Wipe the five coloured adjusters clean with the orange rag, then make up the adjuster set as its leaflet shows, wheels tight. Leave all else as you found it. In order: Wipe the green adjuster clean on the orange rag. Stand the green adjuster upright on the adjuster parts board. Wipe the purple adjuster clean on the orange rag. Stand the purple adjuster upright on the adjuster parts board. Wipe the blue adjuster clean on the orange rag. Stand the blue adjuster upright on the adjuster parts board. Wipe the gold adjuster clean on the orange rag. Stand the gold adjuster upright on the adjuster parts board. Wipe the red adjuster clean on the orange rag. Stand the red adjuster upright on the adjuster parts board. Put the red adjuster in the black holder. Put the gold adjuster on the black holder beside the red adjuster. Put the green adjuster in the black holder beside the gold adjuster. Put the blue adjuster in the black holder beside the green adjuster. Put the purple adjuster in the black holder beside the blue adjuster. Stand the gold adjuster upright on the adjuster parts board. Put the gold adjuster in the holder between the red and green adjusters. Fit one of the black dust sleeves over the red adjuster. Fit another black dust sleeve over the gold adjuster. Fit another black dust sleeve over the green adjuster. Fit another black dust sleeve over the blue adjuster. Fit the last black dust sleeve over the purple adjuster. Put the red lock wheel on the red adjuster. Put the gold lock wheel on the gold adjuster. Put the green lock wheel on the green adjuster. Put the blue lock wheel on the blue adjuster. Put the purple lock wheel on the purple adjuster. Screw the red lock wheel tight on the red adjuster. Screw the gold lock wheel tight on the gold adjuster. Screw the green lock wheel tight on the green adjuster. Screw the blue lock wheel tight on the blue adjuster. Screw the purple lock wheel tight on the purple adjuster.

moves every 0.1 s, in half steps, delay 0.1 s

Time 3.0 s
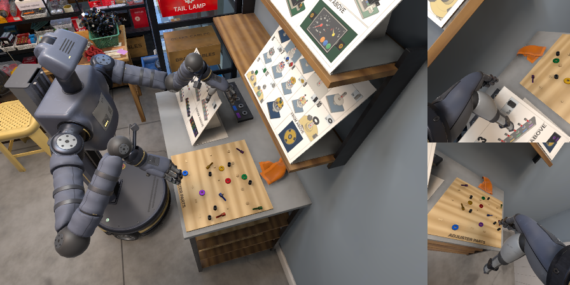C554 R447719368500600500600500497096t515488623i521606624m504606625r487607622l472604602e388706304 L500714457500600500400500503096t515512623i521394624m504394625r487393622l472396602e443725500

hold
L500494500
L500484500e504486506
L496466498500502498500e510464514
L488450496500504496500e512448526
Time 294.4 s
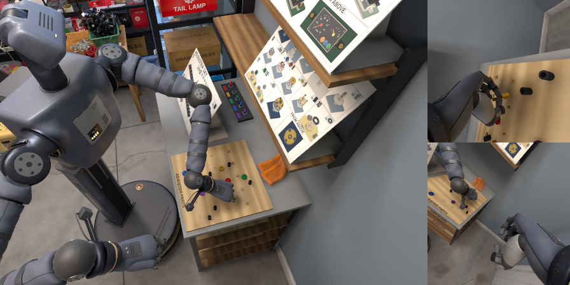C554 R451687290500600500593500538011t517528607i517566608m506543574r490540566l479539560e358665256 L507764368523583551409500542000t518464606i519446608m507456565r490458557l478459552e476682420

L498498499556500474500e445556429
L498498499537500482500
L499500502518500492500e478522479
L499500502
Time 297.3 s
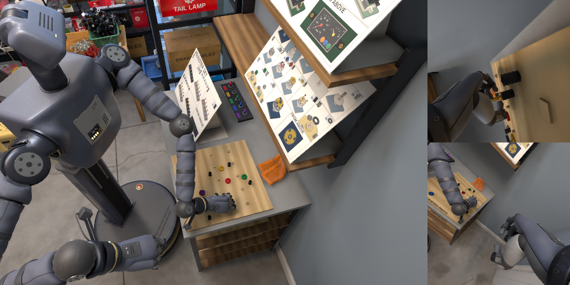C554 R451687290500600500593500538011t517528607i517566608m506543574r490540566l479539560e358665256 L506768367535555576409500541012t517472606i517432608m507456573r490460564l478460557e462697408

Lr500500502
Li500501500m500500501
Lr500500501l501500501
hold
L500496500
L500490500l500501501
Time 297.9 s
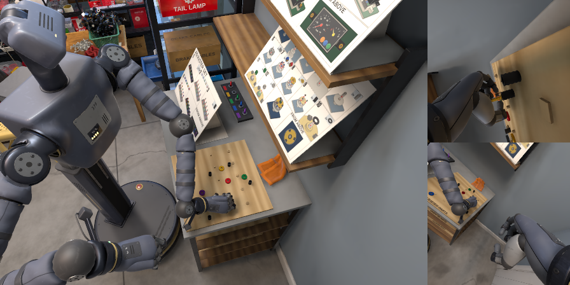C554 R451687290500600500593500538011t517528607i517566608m506543574r490540566l479539560e358665256 L506768367535555576409500541011t517472606i517434608m507457574r490460566l479460558e462697408

L499476502e509500516
L499460502e514500524
L499450502e516498527
L502446501e514496526
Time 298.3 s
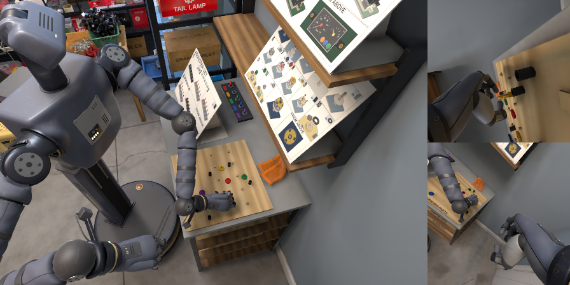C554 R451687290500600500593500538011t517528607i517566608m506543574r490540566l479539560e358665256 L506760367535555576409500541011t517472606i517434608m507457574r490460566l478461559e465696413

L502456501e508500518
L500470500e504502512
L497484501e500502506
hold
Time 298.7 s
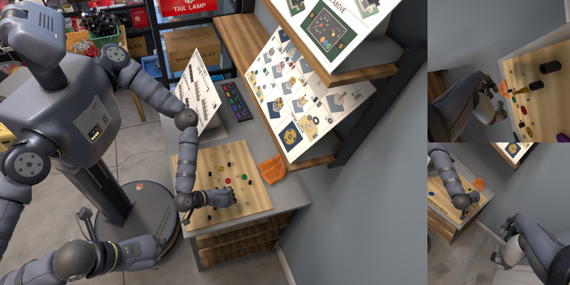C554 R451687290500600500593500538011t517528607i517566608m506543574r490540566l479539560e358665256 L506753367535555576409500541011t517472606i517434608m507457574r490460566l478461559e467697416

L500500500
hold
hold
Lt500501502i500499502m500500501
Lt501506509i500491511m499499512
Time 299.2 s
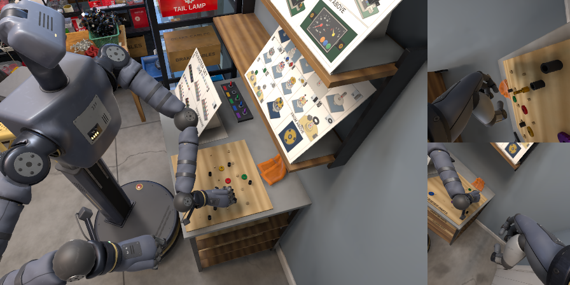C554 R451687290500600500593500538011t517528607i517566608m506543574r490540566l479539560e358665256 L506753367535555576409500541011t517472606i517434608m507457574r490460566l478461559e466697415

Lt500521517i500476517m498486534
Lt499531516i504467513m499456547
Lt500531508i505474505m501442537
Lt498521500i506488500m502454516
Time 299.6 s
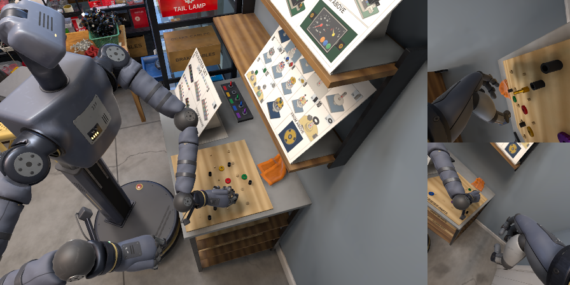C554 R451687290500600500593500538011t517528607i517566608m506543574r490540566l479539560e358665256 L506753367535555576409500541078t517502625i520400625m505419624r490460566l478461559e466697415

Lt498510498i504494499m501475502
Lm500491499
hold
Lt499492501i500511501m500509500
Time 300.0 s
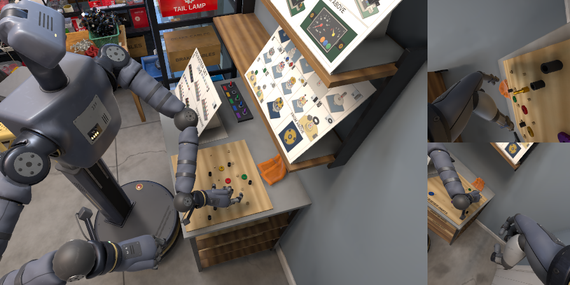C554 R451687290500600500593500538011t517528607i517566608m506543574r490540566l479539560e358665256 L506753367535555576409500541096t515512623i524394624m506394625r490460566l478461559e466697415

L500498500t500489501m500512500
L500498500495498502500t500487501i500513500m500512500
L500498500487492506500t500488500i500511500m500511500
L502498501478486509500t500488500i500512500m500512500
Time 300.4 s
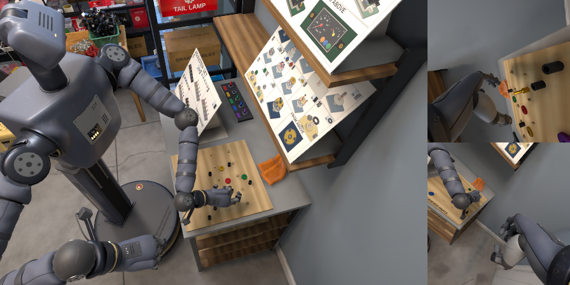C554 R451687290500600500593500538011t517528607i517566608m506543574r490540566l479539560e358665256 L506753367532559575408500539073t515498625i524410625m506408625r490460566l478461559e467697416

L502500501465478513500t500488500i500512500m500512500
L503502503452470514500t500488500i500511500m500512500
L500502504444466513500t500489500i500512500m500512500
L500502506440464512500t500490500i500511500m500512500
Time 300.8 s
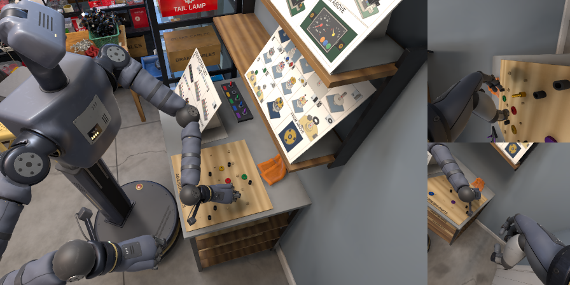C554 R451687290500600500593500538011t517528607i517566608m506543574r490540566l479539560e358665256 L506754366512582556402500520043t515483624i524425626m506424626r490460566l478461559e468699424

L500502504438464507500t500491500i500506500m500506500e501522562
L500502506441466504500t500497500i500504500m500505500
L498500506444468501500t500497500
L498500506454474498500t500498499i500503499m500502499
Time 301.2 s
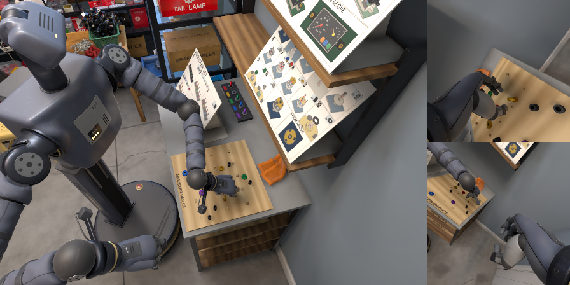C554 R451687290500600500593500538011t517528607i517566608m506543574r490540566l479539560e358665256 L505755366499599516400500494029t515476625i524433626m506432626r490460566l478461559e466704436

L496504505469480497500t500493499i499504499m500504499r500499498l501500498
L497506501482488498500t500499500i500499500m501500500r500500501l501500500
L500506500m500499500r500500501
L500504500
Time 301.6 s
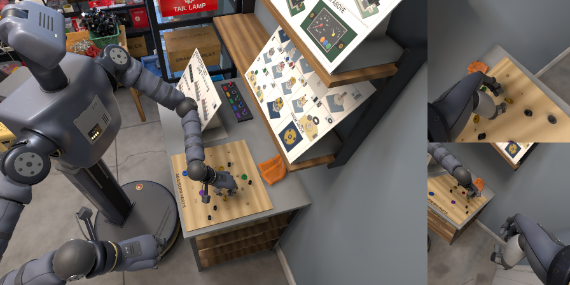C554 R451687290500600500593500538011t517528607i517566608m506543574r490540566l479539560e359665256 L505756365500600500401500484025t515473624i524433625m507433625r490460566l479461559e464708441

L500502500500500500500t500501500m500499500
hold
hold
L500508500500496500500
L500518500500494500500
